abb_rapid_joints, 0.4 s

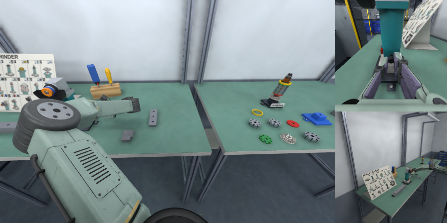R joints -66 114 122 93 133 103 -125, 665 497 73, -17 97 -18, 98 17 0, 13. Torso joints 620. Base. Head 9 39. Camera 241 13 481, 77 12 -63, 15 -99 0
MoveAbsJ [-66.2,113.9,122.3,92.9,133.1,103.4,-125.2], vmax, fine, tool0;
g_MoveTo 13.3;
Set_torso [620.0];
Set_base [0.0,0.0,0.0];
Set_head [8.5,38.9];

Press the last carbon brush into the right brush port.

MoveAbsJ [-66.4,113.8,122.5,92.5,133.5,103.0,-125.0], vmax, fine, tool0;
g_MoveTo 0.1;
Set_base [-0.1,0.2,0.0];
